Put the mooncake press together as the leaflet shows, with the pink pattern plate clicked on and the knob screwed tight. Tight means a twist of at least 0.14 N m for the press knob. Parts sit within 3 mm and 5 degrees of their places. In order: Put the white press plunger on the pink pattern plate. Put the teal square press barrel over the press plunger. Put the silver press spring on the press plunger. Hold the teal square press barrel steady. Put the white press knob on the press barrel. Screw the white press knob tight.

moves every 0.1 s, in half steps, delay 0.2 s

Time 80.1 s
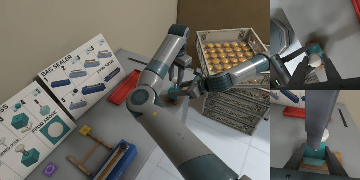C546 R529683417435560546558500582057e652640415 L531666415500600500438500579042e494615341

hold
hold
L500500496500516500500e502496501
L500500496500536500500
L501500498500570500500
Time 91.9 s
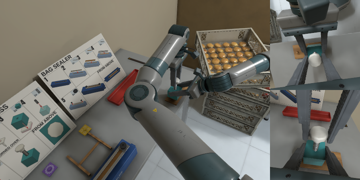C546 R529683417435560546558500582057e652639415 L532667415500600500436500423041e493610340

L501498498502634501500e503494502
L501498498502614501500
L499498497500588500500
L499498497500554500500
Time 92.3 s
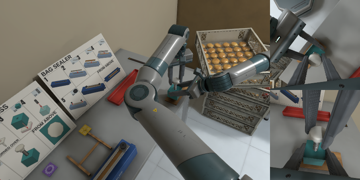C546 R529683417435561546558500582057e652639415 L532667415500600500401500488041e493610340

hold
hold
hold
hold
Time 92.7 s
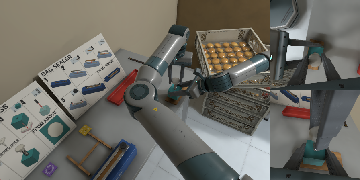C546 R529683417435560546558500582057e652639415 L532667415500600500404500527041e493609340

hold
L499498497500500500509
hold
hold
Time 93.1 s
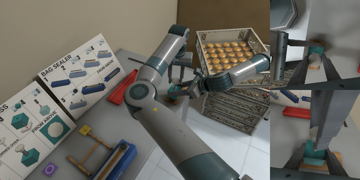C546 R529683417435560546558500582057e652639415 L532667415500600500404500528042e493609340

hold
L500498496500476500500
L500498496500434500500
L500498496500392500500
L499498497500368500500e503504502
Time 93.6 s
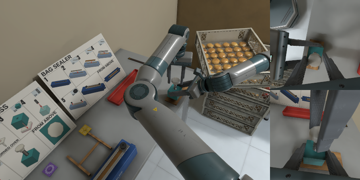C546 R529683417435560546558500582057e652639415 L532667415500600500403500522050e493609340

L499498497500358500500
L499498497500354500500
L501498498500354500500
L501498498500354500500e505504503
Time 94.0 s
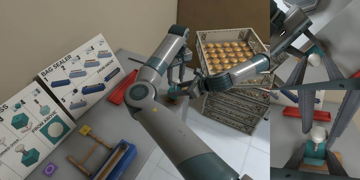C546 R529683417435560546558500582057e652639415 L531667415500600500411500454050e493609340

L501498498499354502500
L499496497499354502500
L499496497499354502500e505504503
L499498497500354500500
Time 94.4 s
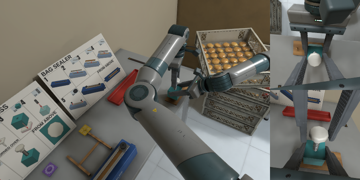C546 R529683417435560546558500582057e652639415 L532667415500600500472500404050e493610340

L499498497500354500500e502504504
L499498497500354500500
L499498497500354500500
L499498497500354500500e502502504
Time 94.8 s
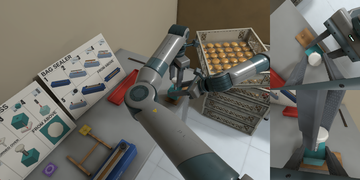C546 R529683417435560546558500582057e652639415 L531667415500600500550500413050e493611340

L499498497500354500500
L499498497500352500500
L501498498500352500500
L501498498500354500500
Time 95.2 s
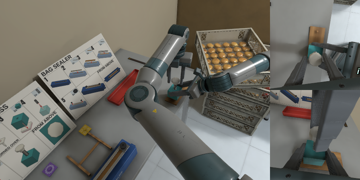C546 R529683417435560546558500582057e652639415 L531667415500600500597500476050e493611340

L501498498500354500500e505504503
L502498497500354500500
L500498496500354500500
L500498496500354500500
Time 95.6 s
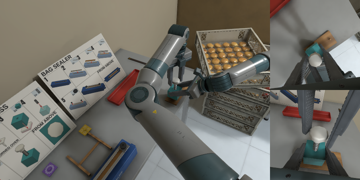C546 R529683417435560546558500582057e652639415 L531666415500600500584500554050e493612340

L499500497500354500500e505508503
L501498498500354500500
L501498498500354500500
L501498498500354500500
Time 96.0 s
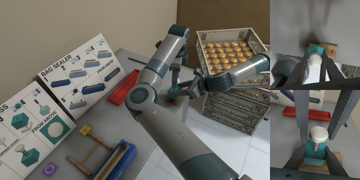C546 R529683417435560546558500582057e652639415 L531667415500600500519500598050e493613340

L499498497500378500500e505508503
L499498497500420500500
hold
hold
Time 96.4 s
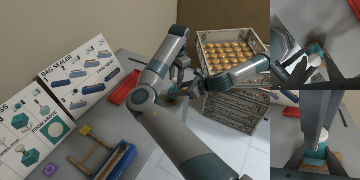C546 R529683417435560546558500582057e652639415 L532666415500600500447501585050e494614341

hold
hold
hold
L500498496502500501497
hold
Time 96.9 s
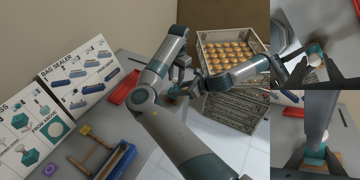C546 R529683417435560546558500582057e652639415 L532666415500600500439501579050e494614341

L499498497500500500497
hold
L501498498500500500497
hold
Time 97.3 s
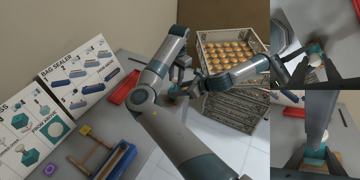C546 R529683417435560546558500582057e652639415 L532666415500600500439500579044e494614340

L501498498500500500497
hold
hold
hold
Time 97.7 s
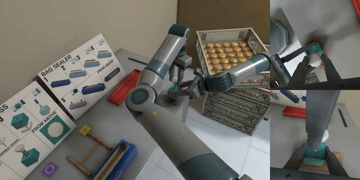C546 R529683417435560546558500582057e652639415 L532667415500600500439500579041e494614341

L500498496500516500500
L500498496501536498500
L500500496501570498500
L500500496500602500500
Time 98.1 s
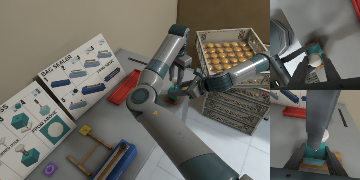C546 R529683417435560546558500582057e652639415 L532666415500600499442500581041e494614341

L500500496500624500500e500490500
L499500497500634500500
L499500497500638500500
L499500497500638500500
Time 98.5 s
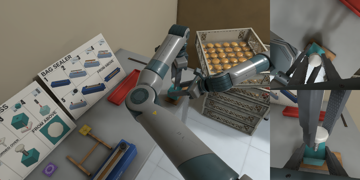C546 R529683417435560546558500582057e652639415 L532667415500600500492500600041e494614340

L499500497500638500500
L499500497500638500500e502494501
L498500496500638500500
L498500496500638500500
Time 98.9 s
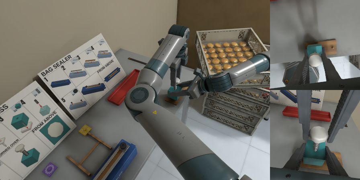C546 R529683417435560546558500582057e652639415 L532667415500600500563500578041e493613340

L498500496500638500500
L499500497499640502500
L499500497499640502500e505492503
L500498496499640502500
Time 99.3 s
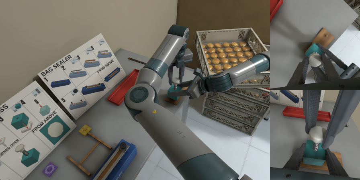C546 R529683417435560546558500582057e652639415 L531667415501600500599499513041e493612340

L500498496500638500500
L499498497500638500500
L499500497500638500500
L499500497500638500500e502498501
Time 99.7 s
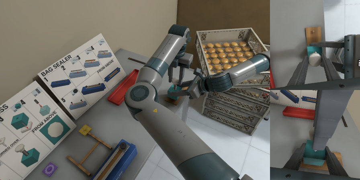C546 R529683417435560546558500582057e652639415 L531667415500600500585500448041e493611340

L499498497500638500500
L498498496500638500500
L499498497500640500500
Re497500501 L499498497500640500500e502496501
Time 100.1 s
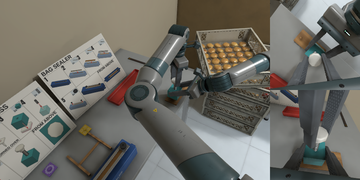C546 R529683417435560546558500582057e652639415 L531667415500600500517500401041e493610340

L499498497500640500500
L499498497500638500500
L499498497500638500500
L499498497500638500500e503498502
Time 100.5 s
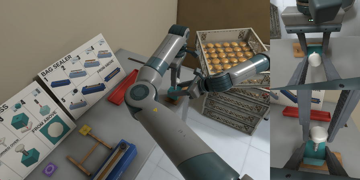C546 R529683417435560546558500582057e652639415 L532667415500600500443500418041e493610340

L499498497500638500500
L499498497500634500500
L499500497500614500500
L499498497500588500500
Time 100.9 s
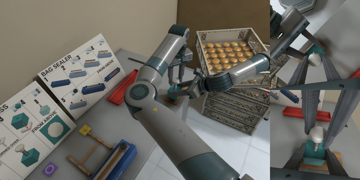C546 R529683417435560546558500582057e652639415 L532667415500600500402500479041e493609340

L499498497500554500500
hold
hold
hold
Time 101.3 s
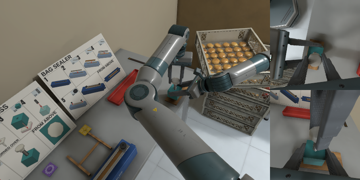C546 R529683417435560546558500582057e652639415 L532667415500600500403500526041e493609340

hold
hold
L499498497500500500509
hold
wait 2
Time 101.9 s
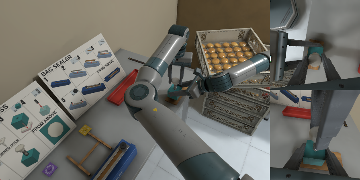C546 R529683417435560546558500582057e652639415 L532667415500600500404500528041e493610340

L502498497500476500500e505494503
L502498497500434500500
L502498497500392500500
L502498497500368500500
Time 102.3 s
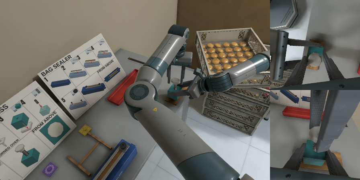C546 R529683417435560546558500582057e652639415 L532667415500600500403500522050e493609340

L499498497500358500500
L499498497500354500500e505504503
L499498497500354500500
L499498497500354500500
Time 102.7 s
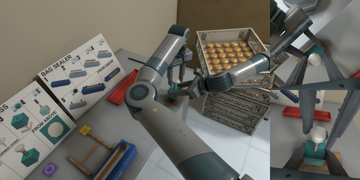C546 R529683417435560546558500582057e652639415 L532667415500600500411500454050e493610340

L499496497500354500500e502504501
L500498496499354502500
L500498496499354502500
L500500496499354502500e506504506
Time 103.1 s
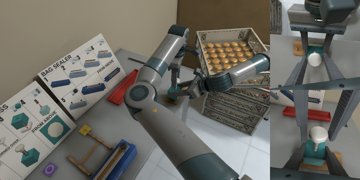C546 R529683417435560546558500582057e652639416 L532667415501600500472500404050e493610340

L499498497500354500500
L501498498500354500500
L501498498500354500500e503502502
L502498497500354500500
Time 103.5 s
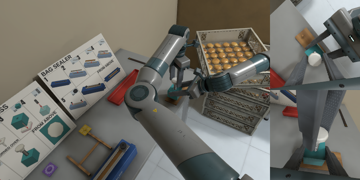C546 R529683417435560546558500582057e652639415 L531667415500600500550500413050e493610340

L500498496500354500500
L500496496500354500500
L499498497500352500500
L499498497500352500500e503504502
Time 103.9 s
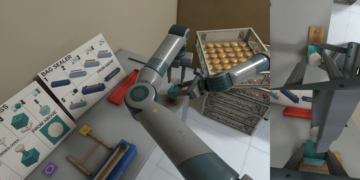C546 R529683417435560546558500582057e652639415 L532667415500600500597500476050e493611340

L499498497500354500500
L499498497500354500500
L499498497500354500500
L501500498500354500500e507510504
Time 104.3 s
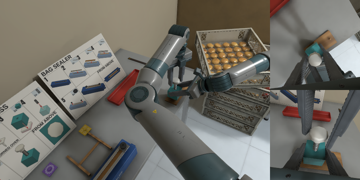C546 R529683417435560546558500582057e652639415 L532667415500600500584500554050e493612340

L501498498500354500500
L501498498500354500500
L499498497500354500500e505508503
L500498496500354500500
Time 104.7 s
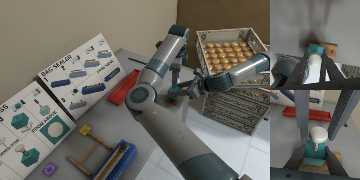C546 R529683417435560546558500582057e652639416 L532667415500600500520500598050e494613340

L500498496502378501500
L500498496502420501500
hold
hold
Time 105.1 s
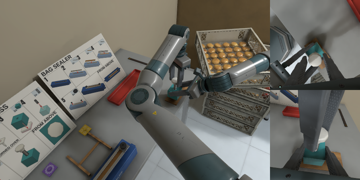C546 R529683417435560546558500582057e652639415 L532667415500600500448500585050e494614340

hold
hold
hold
L499498497500500500497
hold
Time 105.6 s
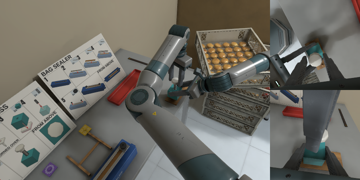C546 R529683417435560546558500582057e652639415 L532667415500600500439500579050e494615340

L499498497500500500497
hold
L501498498500500500497
hold
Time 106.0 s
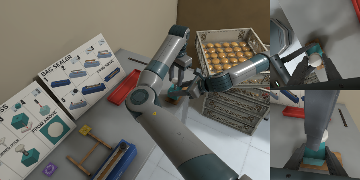C546 R529683417435560546558500582057e652639415 L532667415500600500439500579044e494615340

L499498497500500500497
hold
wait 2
L500498496500516500500
L500500496500536500500
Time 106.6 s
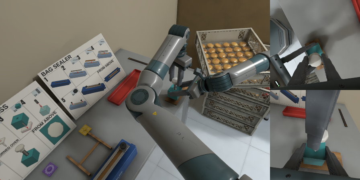C546 R529683417435560546558500582057e652639415 L532667415500600500439500579041e494615340

L500500496500570500500e500492500
L500500496500600500500
L500500496500620500500
L501500498500630500500
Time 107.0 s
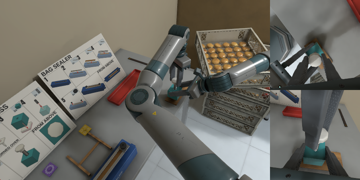C546 R529683417435560546558500582057e652639415 L532667415500600500458500591041e494615340

L499500497500634500500
L499500497500634500500e504492505
L499498497500636500500
L499498497500636500500
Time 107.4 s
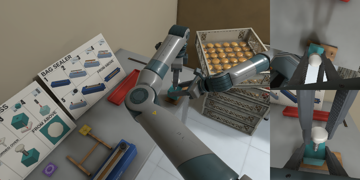C546 R529683417435560546558500582057e652639415 L532667415500600500528500596041e493613340

L499498497500636500500
L499498497500634500500
L499498497499634502500e505494503
L499498497499634502500
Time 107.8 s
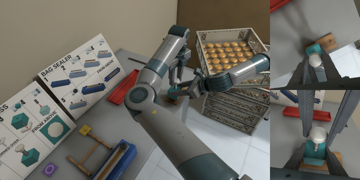C546 R529683417435560546558500582057e652639415 L531667415500600501586500552041e493612340

L499498497499636502500
L500498496500636500500
L500498496500636500500e502494504
L499498497500634500500
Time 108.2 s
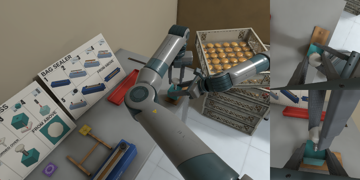C546 R529683417435560546558500582057e652639415 L531667415500600500598500480041e493611340

L499498497500634500500
L499500497500634500500
L499500497500636500500
L499500497500636500500e502496504
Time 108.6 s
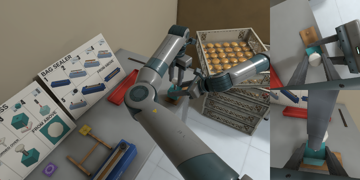C546 R529683417435560546558500582057e652639415 L532667415500600500559500419041e493611340

L499500497500636500500
L499500497502630501500
L499500497502612501500
L499498497500586500500
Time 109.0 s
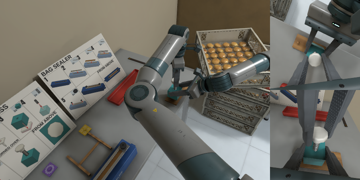C546 R529683417435560546558500582057e652639415 L532667415500600500488500401041e493610340

L499498497500552500500
L499498497500526500500
hold
hold
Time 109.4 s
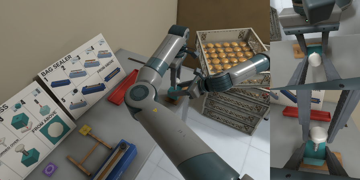C546 R529683417435560546558500582057e652639415 L532667415500600500445500416041e493610340

hold
hold
L499498497500518500500
L499498497500538500500
L499498497500552500500
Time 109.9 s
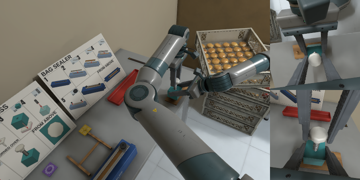C546 R529683417435560546558500582057e652639415 L532667415500600500443500418041e493610340

Re497500501 L499498497500558500500e505494503
Re501512498 L499498497500560500500
L499498497500558500500
L499498497500542500500
